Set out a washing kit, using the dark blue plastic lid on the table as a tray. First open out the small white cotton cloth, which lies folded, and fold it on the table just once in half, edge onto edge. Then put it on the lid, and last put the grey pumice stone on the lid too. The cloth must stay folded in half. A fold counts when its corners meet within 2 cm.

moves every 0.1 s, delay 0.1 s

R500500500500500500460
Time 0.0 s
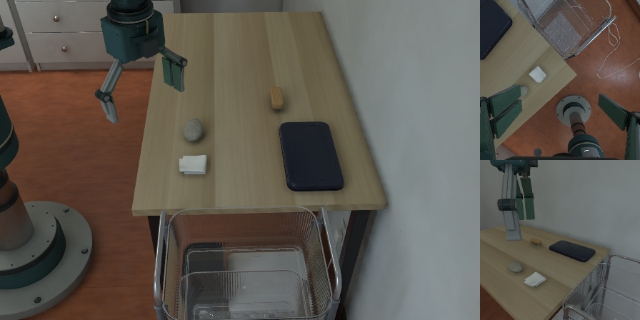C543 R446665476500600500432500427164e326503528

R503506503500506500460
R506514507500515500460
R511525511500520500460
R513533515500521500460
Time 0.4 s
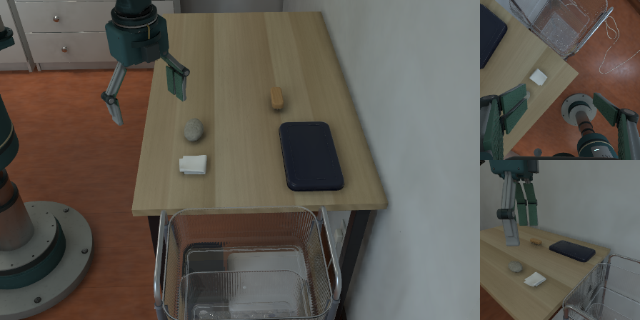C543 R448669478500600500422500438136e328503528

R518541518500521500464
R520546521500521500500
R521547522501521500500
R519544521501521500500
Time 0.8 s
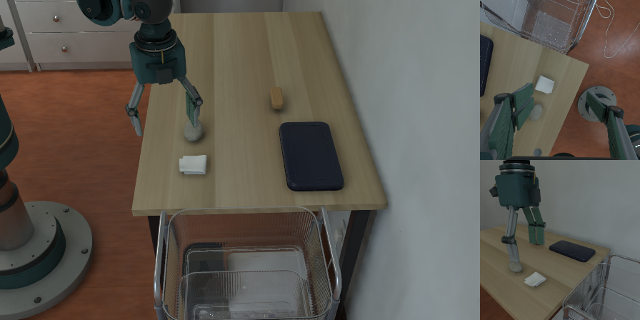C543 R457691487500600499404500471104e349512525

R516538517501521500500
R513531514501521499500
R509521510501515499500
R506513506
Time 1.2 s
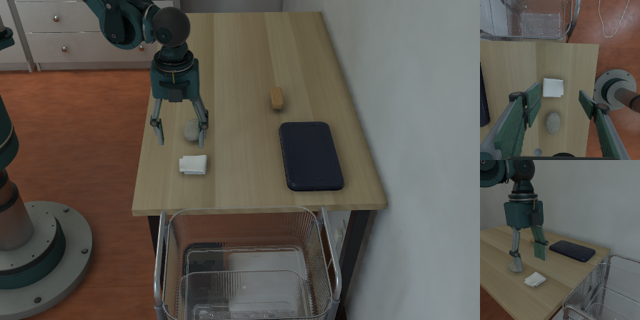C543 R462705493500600499400500499090e360518524

R503507503501501500500
hold
hold
R500500500500499500460
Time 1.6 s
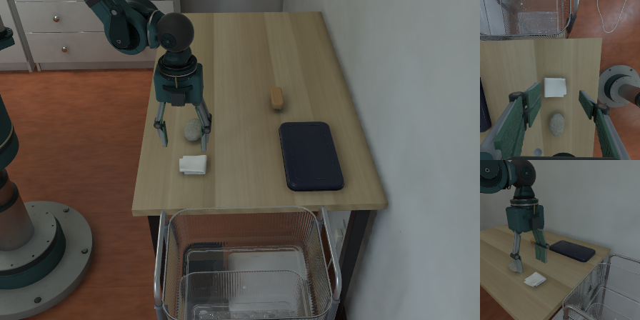C543 R464707494500600500400500501090e363520523

R501505501500499500460
R501510501500499500460
R502515502
R502519503500500500460
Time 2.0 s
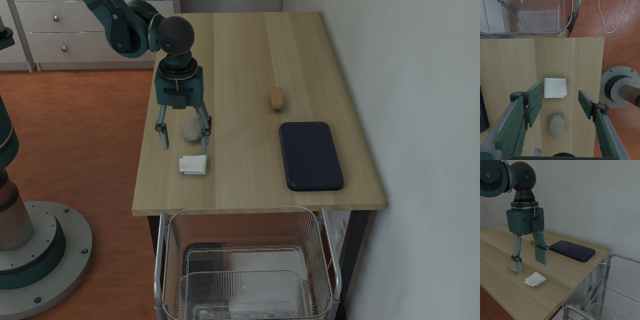C543 R464710495500600500400500500079e365521523

R502523503500499500460
R502524502500499500466
R501521501
R501517500
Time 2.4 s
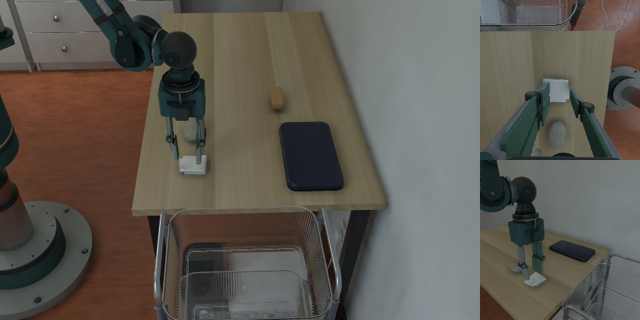C543 R465721496500600500400500499041e372526522

R500512500500499500500
R500507500
R500502500
hold
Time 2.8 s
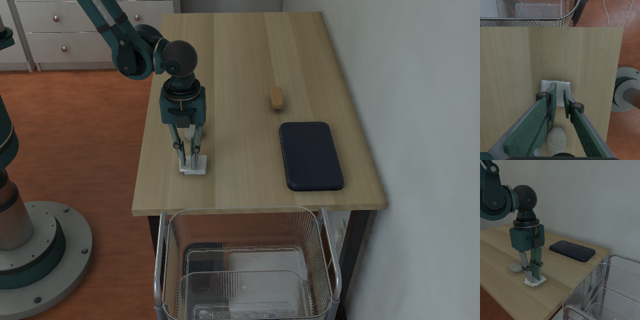C543 R465725496500600499400500498017e376530521

R500500500
hold
R500501500
R500502500
R500504500
R500505500
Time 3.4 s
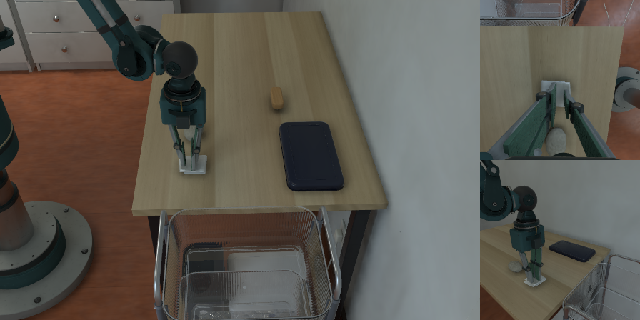C543 R465726496500600499400500498017e377530521

R500506500
R500506500
R500506500
R500500500
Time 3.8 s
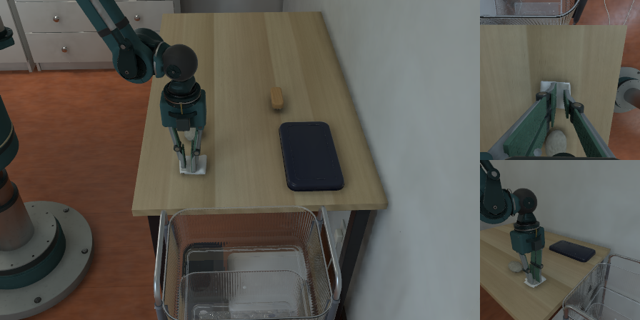C543 R465728496501600499400501498017e378531520

hold
hold
hold
hold
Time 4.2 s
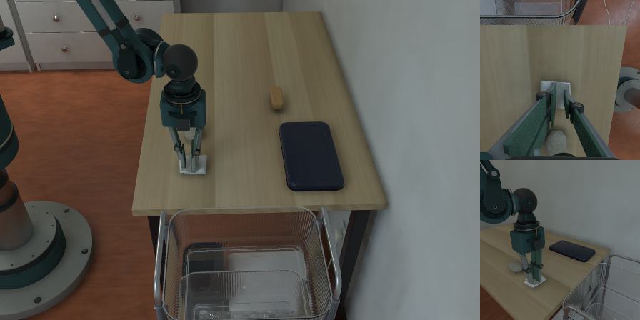C543 R465727496500600500400500498017e378531520

R500501500
hold
R500500500
R500500500501500500492
R500501500500500500492
R500502500500500501492
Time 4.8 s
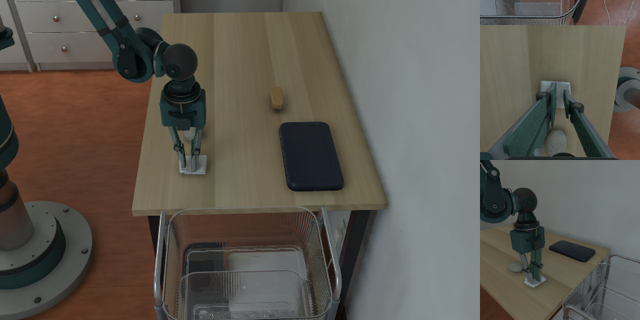C543 R465727496500600500400500498017e378531520

hold
hold
R500501500500500500495
hold
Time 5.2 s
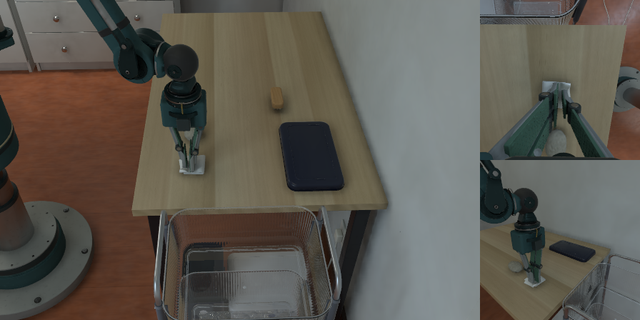C543 R465727496500600500400500498008e378531520

hold
hold
hold
hold
hold
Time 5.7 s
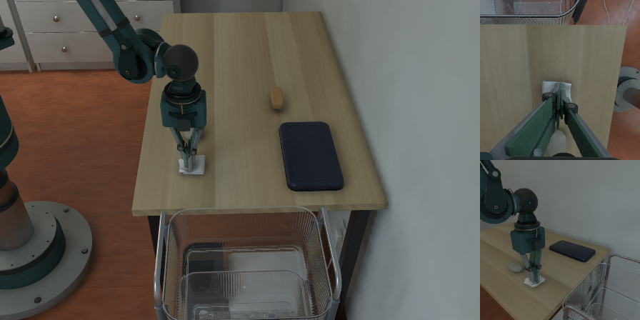C543 R465727496500600500400500498000e378531520

R500497500
R501490500
R505483500
R510479500
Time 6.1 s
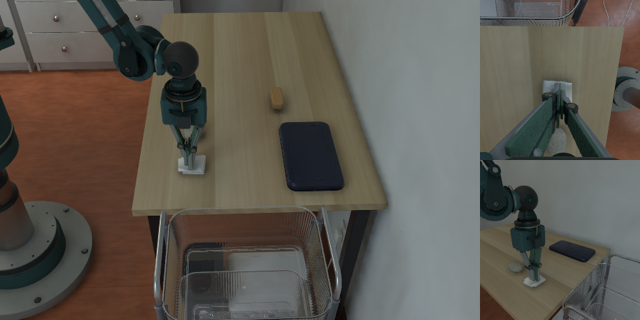C543 R465724496500600500400500498000e377530521

R517479501
R525483501
R530491501
R532502500
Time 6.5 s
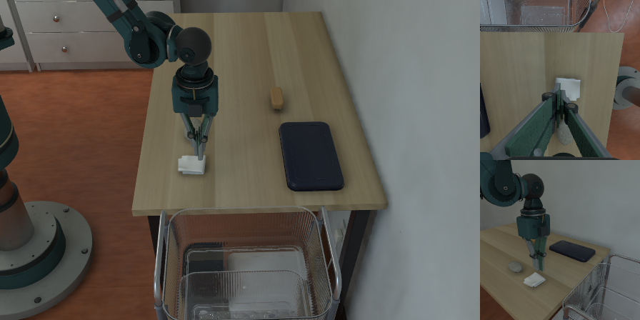C543 R476716496499600500400499498000e376529522

R529512501
R521518501
R513518501
R506515500
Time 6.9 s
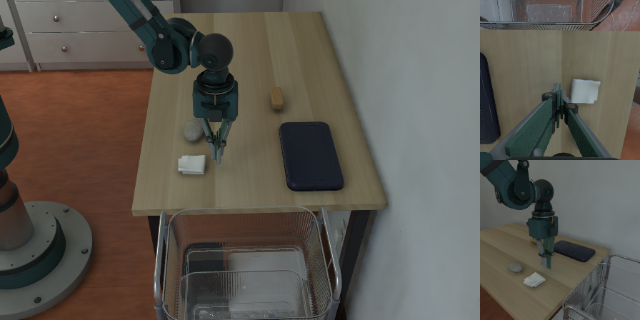C543 R485722496499600500400499498000e382534522

R502510500500500499517
R500505500
hold
hold
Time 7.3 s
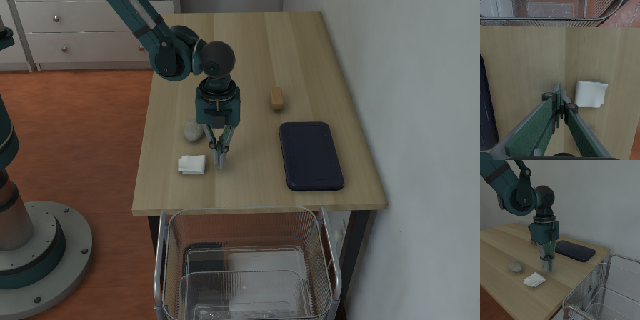C543 R486725496500600500400500498000e386538521

hold
hold
R500498500
R500495500
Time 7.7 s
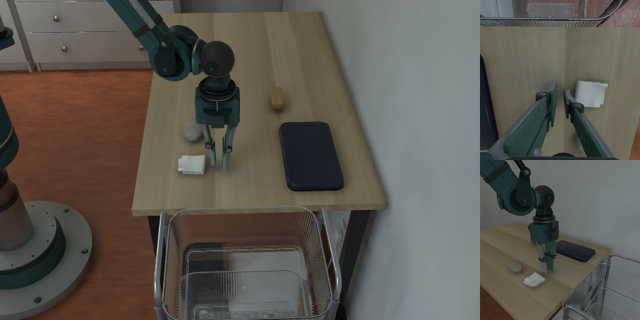C543 R486725496500600500400500498017e386538521

R500491500
R500488500
R500485500500492500500
R500483500500475500500
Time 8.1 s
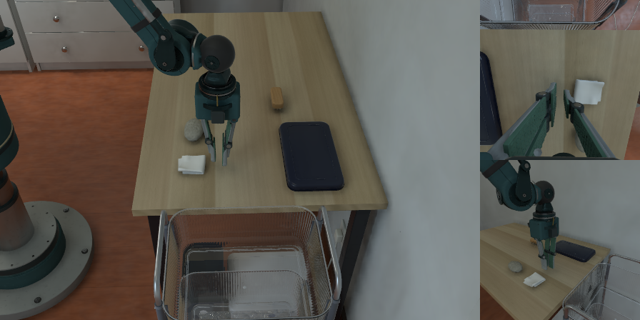C543 R486721496500600500400500497017e384535522

R500481500500463500500
R500480500500460499500
R499480501500459499500
R498481502500459500500
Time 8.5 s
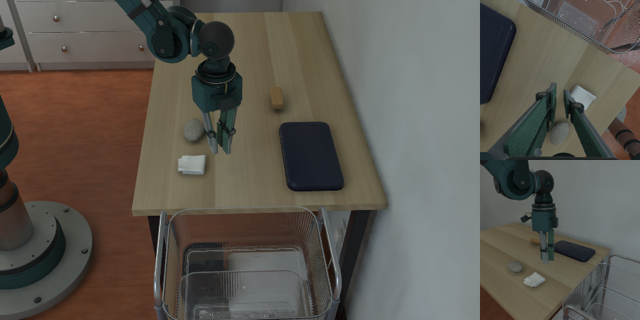C543 R486712496500600500417500445017e378531523

R496484504500460500500
R493486505500460500500
R492490506500460500500
R492494507500459500500
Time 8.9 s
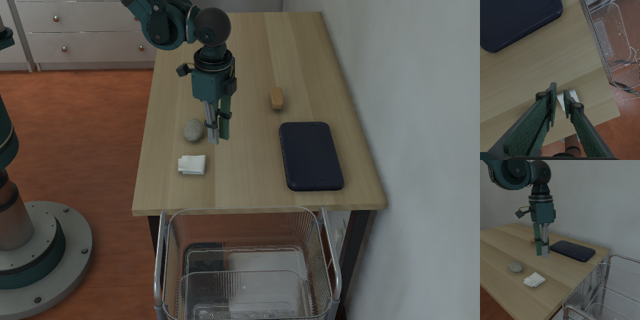C543 R483705499500600500472500404017e372525525

R495498506500467500500
R496499504500484501500
hold
hold
